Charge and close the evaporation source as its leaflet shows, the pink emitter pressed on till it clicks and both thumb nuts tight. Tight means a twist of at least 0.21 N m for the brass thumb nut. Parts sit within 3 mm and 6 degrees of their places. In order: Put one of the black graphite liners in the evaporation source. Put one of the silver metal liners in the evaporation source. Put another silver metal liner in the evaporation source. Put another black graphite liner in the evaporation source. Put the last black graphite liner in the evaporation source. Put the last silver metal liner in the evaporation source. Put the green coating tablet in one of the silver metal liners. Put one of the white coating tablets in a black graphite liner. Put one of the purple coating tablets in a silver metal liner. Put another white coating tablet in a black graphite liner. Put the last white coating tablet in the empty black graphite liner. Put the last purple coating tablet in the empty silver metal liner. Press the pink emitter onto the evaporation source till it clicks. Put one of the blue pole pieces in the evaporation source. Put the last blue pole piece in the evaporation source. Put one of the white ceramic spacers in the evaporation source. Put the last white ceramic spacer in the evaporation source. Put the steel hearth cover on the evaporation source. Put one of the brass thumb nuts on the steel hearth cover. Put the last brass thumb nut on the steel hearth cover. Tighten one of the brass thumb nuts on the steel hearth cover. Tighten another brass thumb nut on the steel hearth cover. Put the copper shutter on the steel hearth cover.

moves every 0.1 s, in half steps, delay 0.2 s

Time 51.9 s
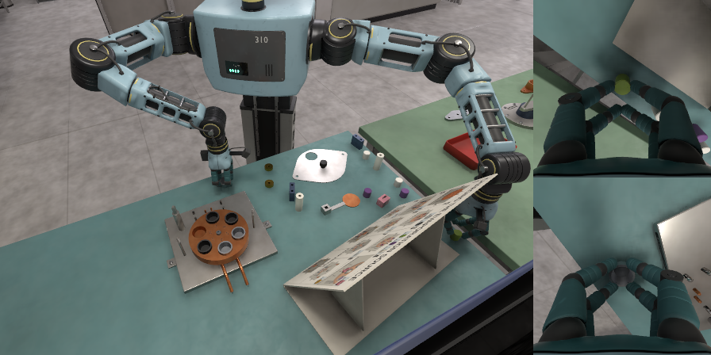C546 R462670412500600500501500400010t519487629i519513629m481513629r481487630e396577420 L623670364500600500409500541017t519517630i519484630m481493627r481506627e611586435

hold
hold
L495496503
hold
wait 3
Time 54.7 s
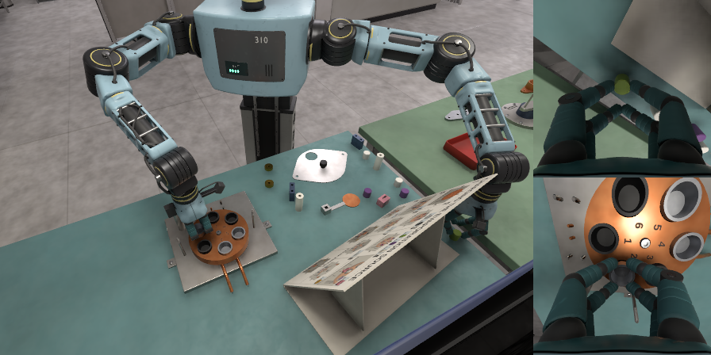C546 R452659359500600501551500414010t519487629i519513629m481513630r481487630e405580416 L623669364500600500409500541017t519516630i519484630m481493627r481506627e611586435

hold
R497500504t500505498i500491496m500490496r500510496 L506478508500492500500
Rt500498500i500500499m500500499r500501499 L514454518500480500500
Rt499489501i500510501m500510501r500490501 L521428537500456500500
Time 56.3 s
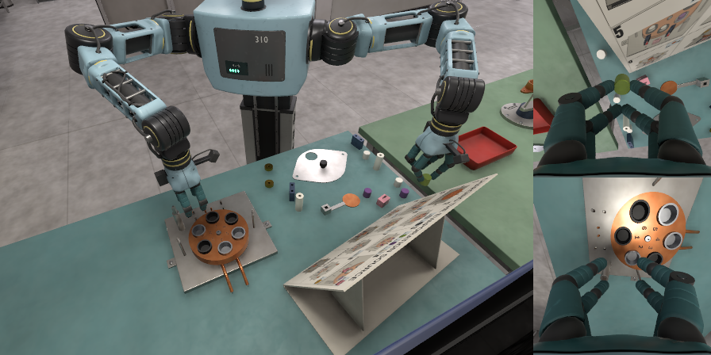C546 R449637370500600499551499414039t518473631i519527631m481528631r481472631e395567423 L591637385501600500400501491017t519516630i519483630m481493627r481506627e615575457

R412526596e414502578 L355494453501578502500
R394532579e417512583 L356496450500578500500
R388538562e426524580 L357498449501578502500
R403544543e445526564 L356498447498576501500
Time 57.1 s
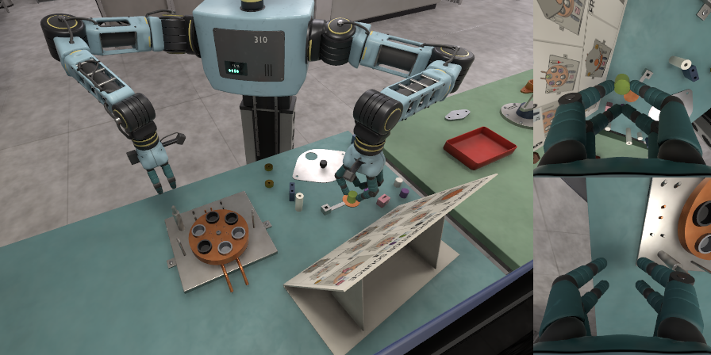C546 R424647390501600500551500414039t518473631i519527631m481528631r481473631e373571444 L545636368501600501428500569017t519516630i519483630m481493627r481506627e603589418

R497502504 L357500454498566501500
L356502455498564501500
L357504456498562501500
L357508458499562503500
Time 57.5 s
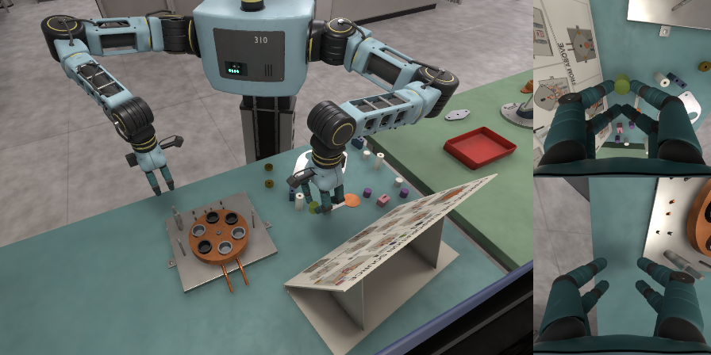C546 R423649391500600500551500414039t518473631i519527631m481528631r481473631e372571444 L522636360501600501458500591017t519516630i519483630m481493627r481506627e585591401

L358512460499560503500
L358518460497558504500
L361526461496556502500
L366540463496552502500
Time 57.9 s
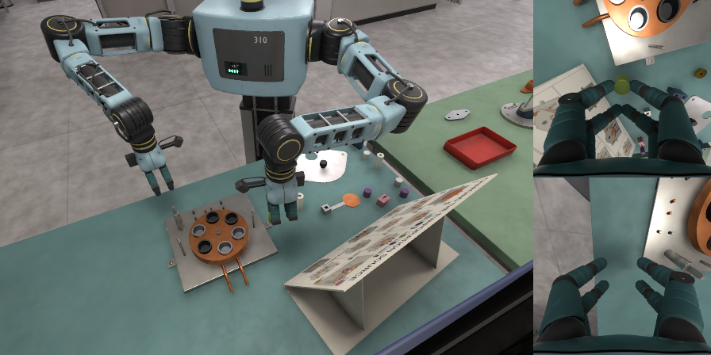C546 R423649391500600500551500414039t518473631i519527631m481528631r481473631e372571444 L496639352501600502495498600017t519516630i519483630m481493627r481506627e564592391

L379554465496548502500
L409566475496536502500
L437570483496526502500
L469568491
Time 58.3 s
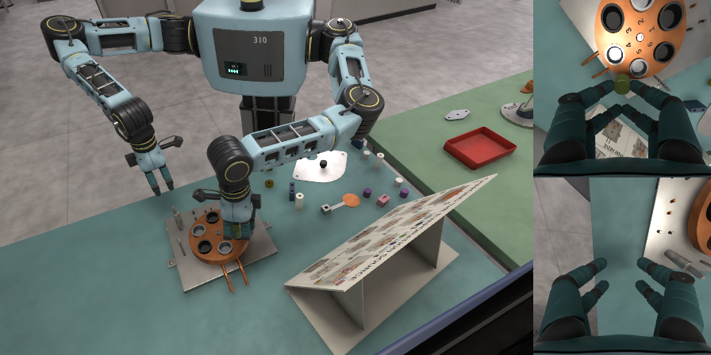C546 R422649391500600500551500414039t518473631i519527631m481528631r481473631e372571444 L477648347501600502520498598017t519516630i519483630m481493627r481506627e542593389

L488558495
L501540497
hold
hold
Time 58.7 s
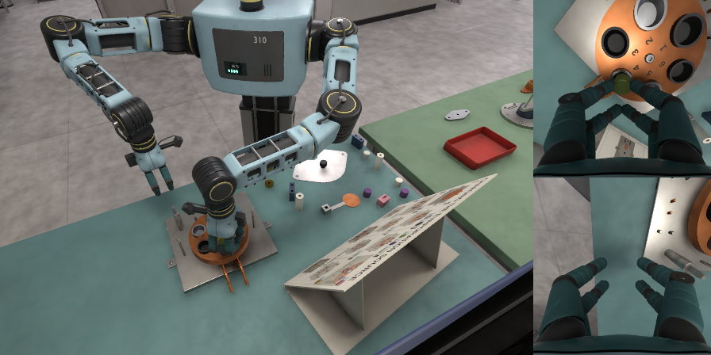C546 R423649391500600500551500414039t518473631i519527631m481528631r481473631e372571444 L474656346501600501525499597017t519516630i519483630m481493627r481506627e536597390

hold
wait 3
R503498501 L504498503
R505498502 L505500502
hold
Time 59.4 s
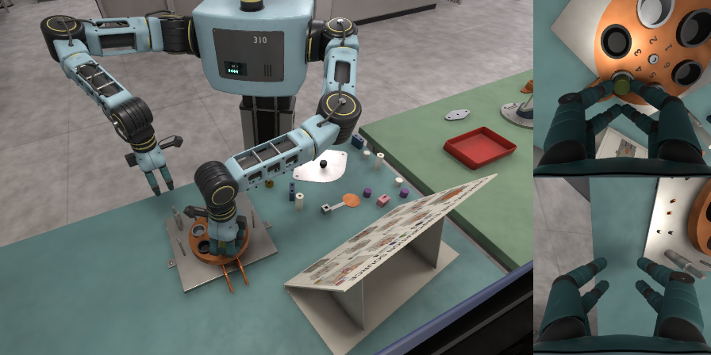C546 R423649391500600500551500414039t518473631i519527631m481528631r481473631e372571444 L474657345500600500524500597017t519516630i519483630m481493627r481506627e537597390

L505500502
R503498501 L504498503
hold
hold
Lt500496499i500508497m500502499r500498499
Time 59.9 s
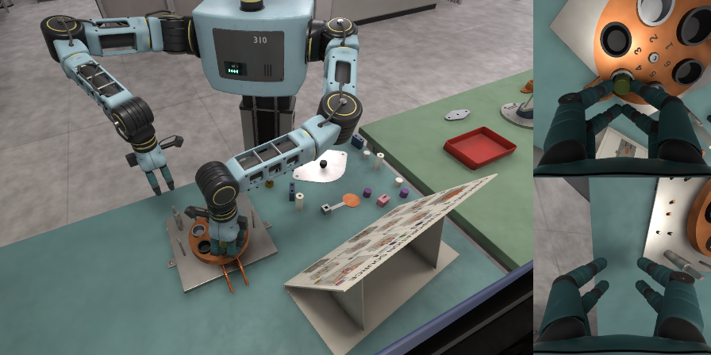C546 R423649391500600500551500414039t518473631i519527631m481528631r481473631e373571444 L475657345500600500524500597017t519516630i519483630m481493627r481506627e537597390

L503500501t500501500i500501500m500501500r500501500
Lt500502500i500498500m500498500r500502500
Lt500504500i500496500m500496500r500504500
L502498504t500510500i500489500m500486502r500514502
L505492504m500484503r500516503
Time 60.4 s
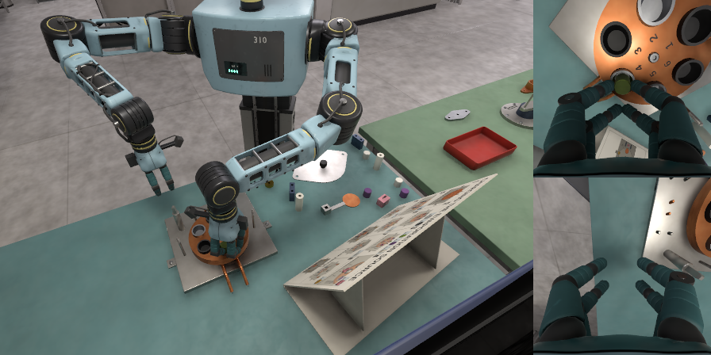C546 R423649391500600500551500414039t518473631i519527631m481528631r481473631e373571444 L475657345500600500524500597021t519519630i519482630m481492627r481508627e537597390

L510472506500496500500i500494501m500485503r500514503
L522452509500490500500r500509502
L550436519500478500500m500494501r500506501
L578434530500464500500
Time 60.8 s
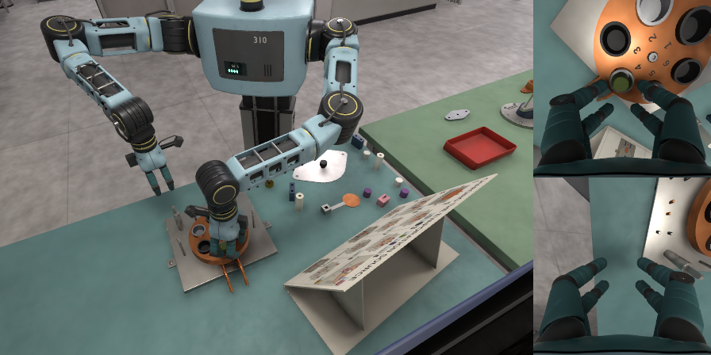C546 R423649391500600500551500414039t518473631i519527631m481528631r481473631e373571444 L475655346500600500523500597039t519528631i519473631m481477630r481523630e539596389

L606440540500452500500i500499500
L622452546500442500500t500500501
L631466550502438499500
L635478553502436499500
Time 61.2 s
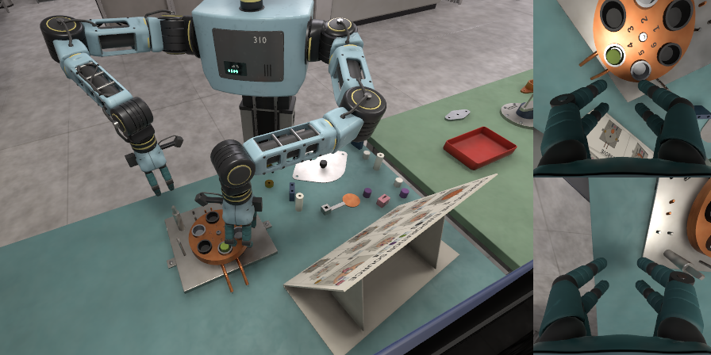C546 R423649391500600500551500414039t518473631i519527631m481528631r481473631e373571444 L487645350500600499504501600040t519528631i519472631m481473631r481527631e557594389

L635484553503434501500
L637490553504432500500
L637494553504432498500
L637496553504432498500
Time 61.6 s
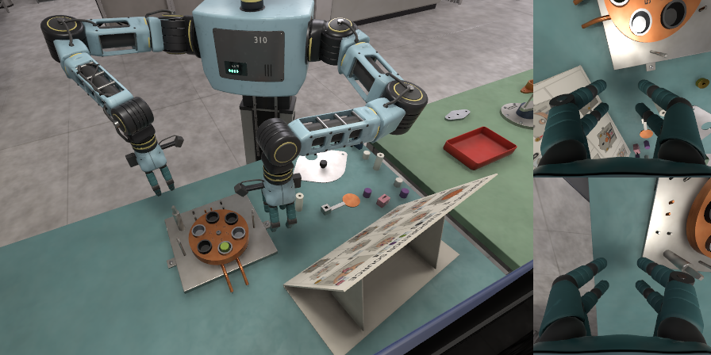C546 R423649391500600500551500414039t518473631i519527631m481528631r481473631e373571444 L508641358499600499468501595041t519528631i519472631m481472631r481528631e578593397

L636498554502432499500
L636498554502432499500
L635500557504430498500
L635500557504430498500
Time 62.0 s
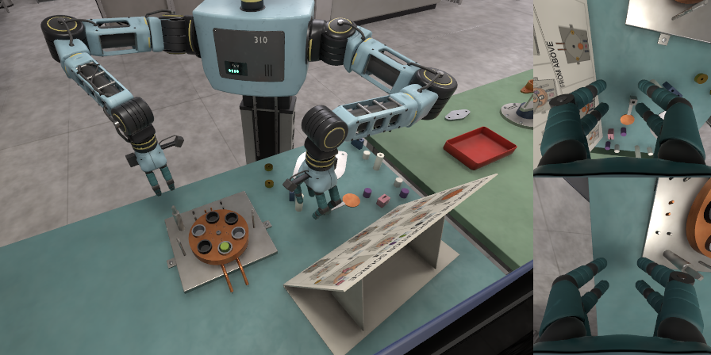C546 R423648391500600500551500414039t518473631i519527631m481528631r481473631e373571444 L533641367499600499432500573041t519528631i519472631m481472631r481528631e597591411

L635500557502430499500
L634500555502430499500
L634502555502430499500
L634502555502430499500
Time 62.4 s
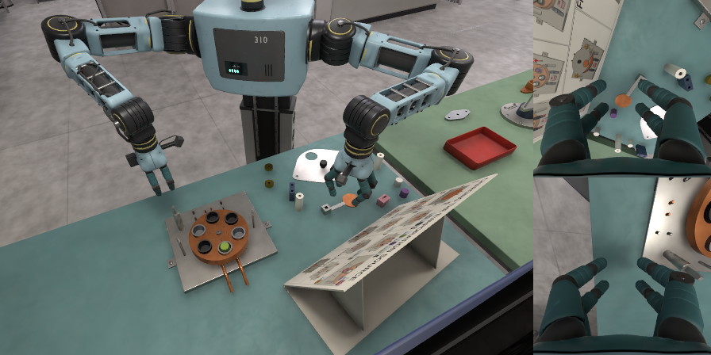C546 R423648391500600500551500414039t518473631i519527631m481528631r481473631e373571444 L552641375500600499411500546041t519528631i519472631m481472631r481528631e610585430

L636504554502432499500
L635506553502434499500
L635510548502438499500e504460604
L635514544501444497500e498470589
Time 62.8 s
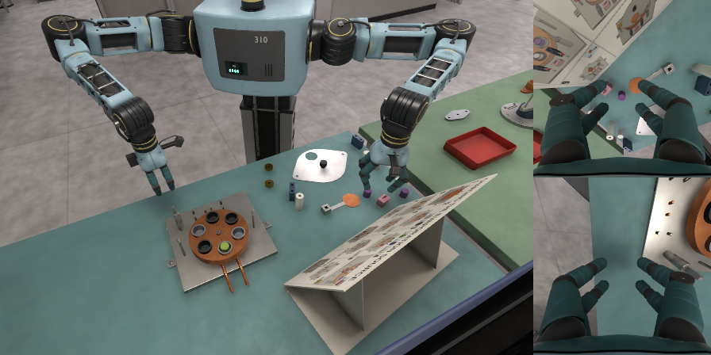C546 R423648391500600500551500414039t518473631i519527631m481528631r481473631e373571444 L574642383499600500400499509041t519528631i519472631m481472631r481528631e614577450

L635524536501454497500e495478570
L631532528499466498500e495488547
L617546510499486498500
L599556492499506498500
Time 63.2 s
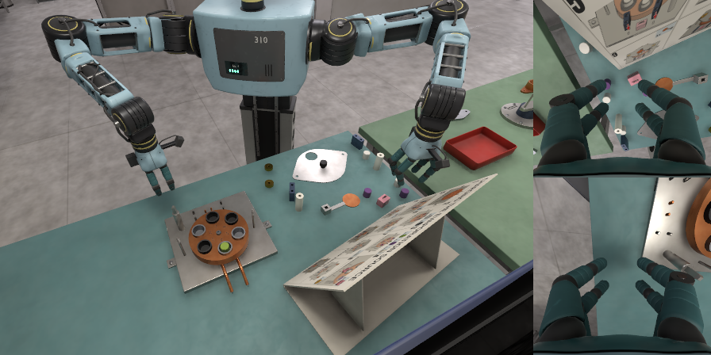C546 R423648391500600500551500414039t518473631i519527631m481528631r481473631e373571444 L596645390499600500402499479041t519528631i519472631m481472631r481528631e614573463

L569568472501526497500
L541576457499540498500
L516574456499538498500
L501564466499530498500
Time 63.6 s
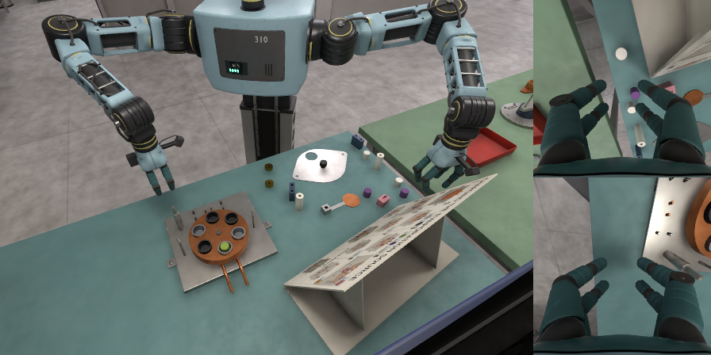C546 R423648391500600500551500414039t518473631i519527631m481528631r481473631e373571444 L611654388499600500402499482041t519528631i519472631m481472631r481528631e614575459

L494542480
hold
L496508497
hold
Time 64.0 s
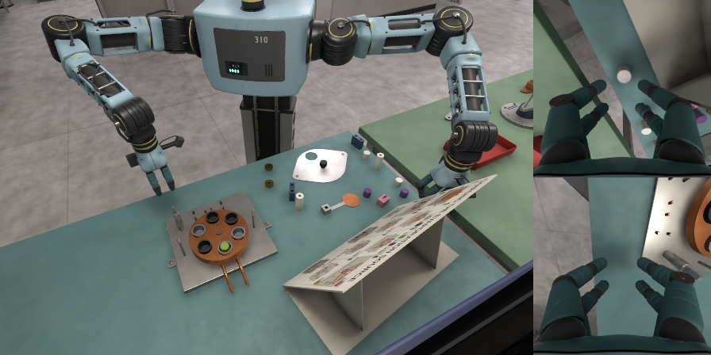C546 R423648391500600500551500414039t518473631i519527631m481528631r481473631e373571444 L613664382500600501400500497040t519528631i519472631m481472631r481528631e615577452

Lt500500499
hold
hold
L496498502t499500500
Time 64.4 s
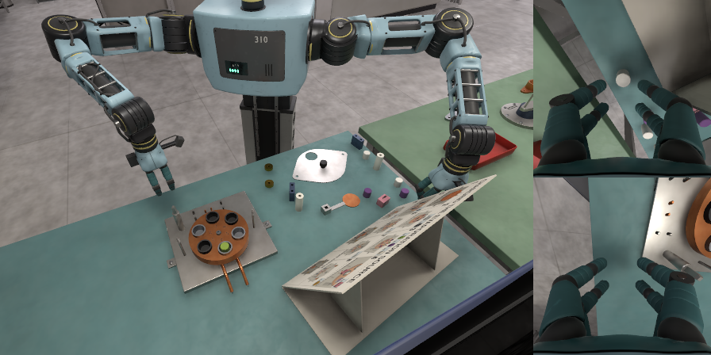C546 R423648391500600500551500414039t518473631i519527631m481528631r481473631e373571444 L612665382500600500400500498040t519528631i519472631m481472631r481528631e615578452

L494496501
L494496501
hold
L496498502
L496498502t500501500
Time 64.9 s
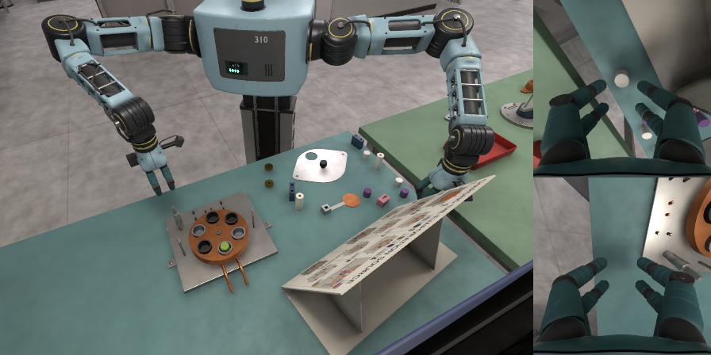C546 R423648391500600500551500414039t518473631i519527631m481528631r481473631e373571444 L612664382500600500400500498040t518528631i519472631m481472631r481528631e615578452

hold
Lt501501501
L499504503500502500500t501492500i500509500m500508500r500492500
L501522502t500488500i500512500m500512500r500488500
L501534502t500491500i500509500m500509500r500491500
L501530502t500496499i500506498m500506499r500494499
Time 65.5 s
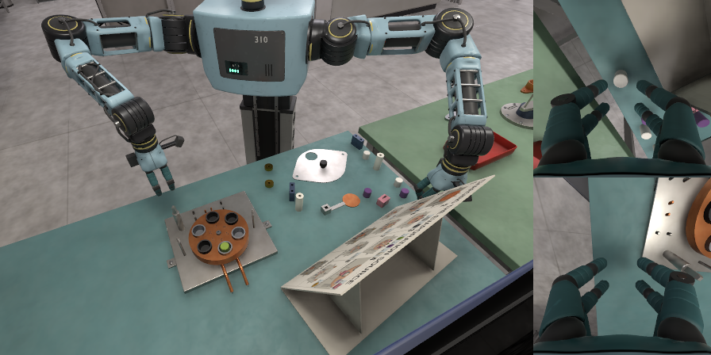C546 R423648391500600500551500414039t518473631i519527631m481528631r481473631e373571444 L612665382500600500400500499027t519521631i519478631m481478631r481522631e615578451

Lt500497500i500504500m500503500r500497500
Lt500496498i500506498m500505498r500495498
Lt500492498i500511497m500510497r500490497
Lt500491496i500514494m500512495r500488495
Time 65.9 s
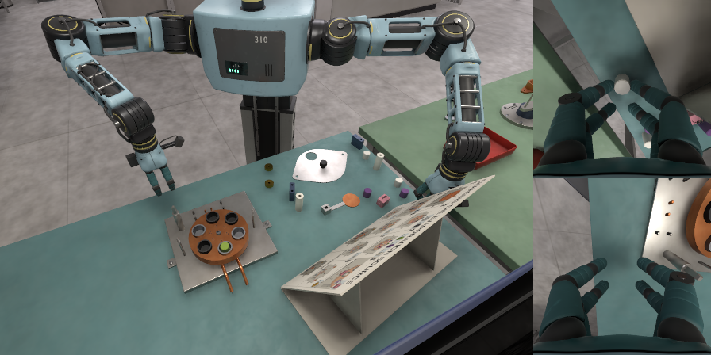C546 R423648391500600500551500414039t518473631i519527631m481528631r481473631e373571444 L612669382500600500400500499018t519517631i519483631m481484630r481516630e614579450

Lt500491497i500514495
Lt500490497i500515495m500506498r500494498
L499498503
Li500515494r500495498
Lm500504498
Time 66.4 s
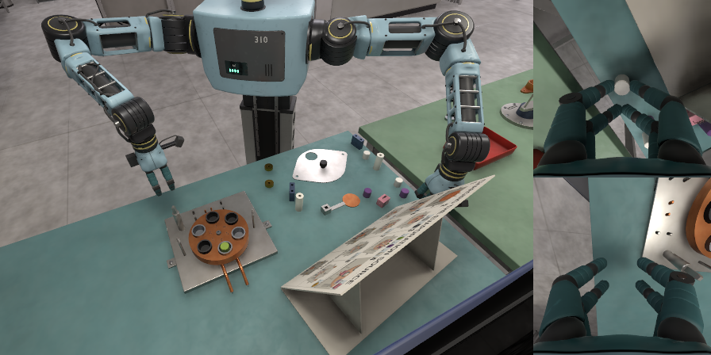C546 R423648391500600500551500414039t518473631i519527631m481528631r481473631e373571444 L612669382500600500400500499016t519516630i519483631m481494627r481507627e614579450

Lt500491497i500515494r500496498
Li500514495m500503499r500497499
L501500502t500492497m500502499r500498499
Li500513495
hold
L499500503
hold
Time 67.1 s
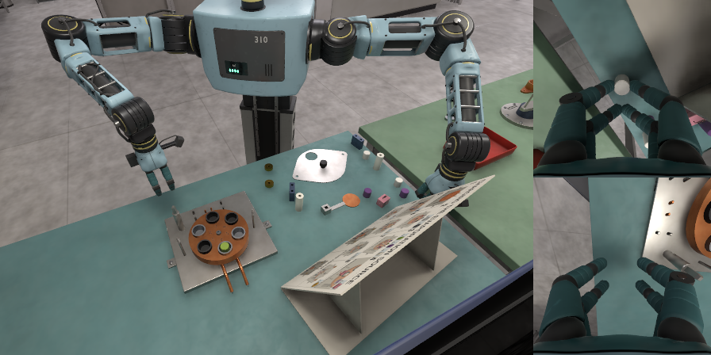C546 R423648391500600500551500414039t518473631i519527631m481528631r481473631e373571444 L612669382500600500400500499016t519516630i519483631m481493627r481507627e614579450

hold
L505482511499490498500
L510462520500480500500
L511440535500466500500
L503428550500456500500
L475424553500454500500e496476567
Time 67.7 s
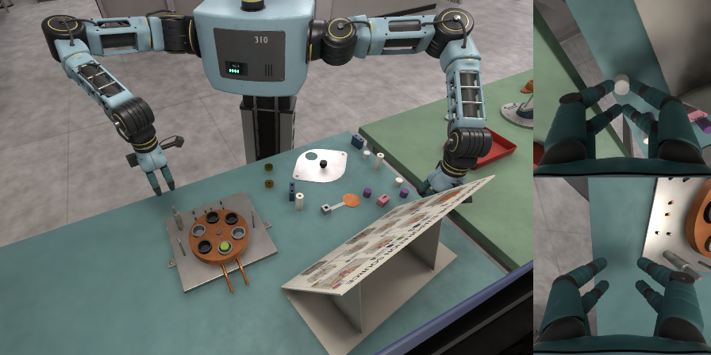C546 R423648391500600500551500414039t518473631i519527631m481528631r481473631e373571444 L614663385500600500401500487016t519516630i519483631m481493627r481507627e615576454

L443428547500458500500e494478559
L409436533500466500500e495484539
L387444520500474500500e497492511
L371454507503482501500e502504486
